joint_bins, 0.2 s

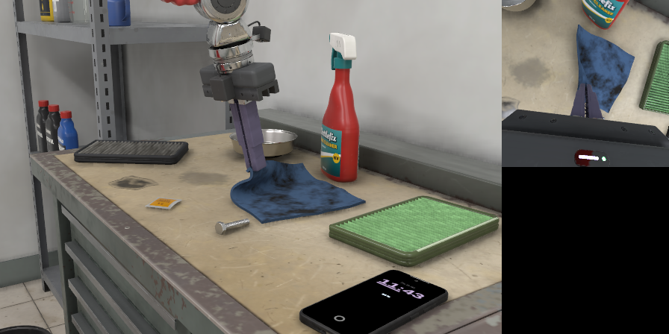R joints -75 36 72 4 59 -28, 188 703 967, 0 23 -97, 98 20 5, 3. Camera 988 189 1216, -82 52 -26, 53 85 0

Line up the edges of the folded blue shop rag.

130 130 124 129 130 126 1
